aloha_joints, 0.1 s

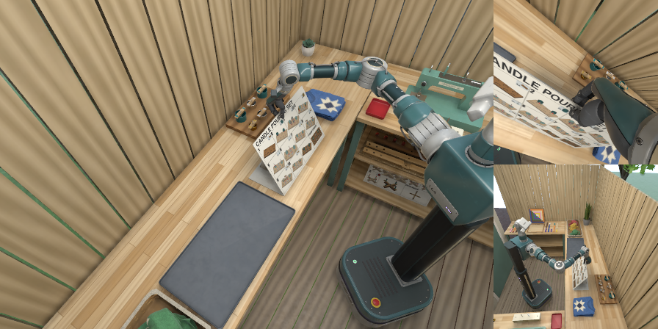R joints -42 89 49 84 78 -86 42, 415 -577 250, -24 29 -93, 60 -70 -38, 0, tips 13 39 124, 22 51 125, 5 51 125, -10 43 56, -22 42 51. Torso joints 696. Base. Camera 757 341 1187, -11 -60 -79, -96 27 -6
[-0.730, 1.545, 0.856, 1.461, 1.368, -1.495, 0.728, 0.00, 0.013, 0.039, 0.124, 0.022, 0.051, 0.125, 0.005, 0.051, 0.125, -0.010, 0.043, 0.056, -0.022, 0.042, 0.051, 0.696, 0.000, 0.000, 0.000]

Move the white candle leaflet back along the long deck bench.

[-0.734, 1.544, 0.851, 1.459, 1.367, -1.489, 0.728, 0.00, 0.013, 0.038, 0.124, 0.022, 0.052, 0.125, 0.005, 0.052, 0.125, -0.010, 0.043, 0.056, -0.021, 0.041, 0.051, 0.696, 0.000, 0.000, 0.000]
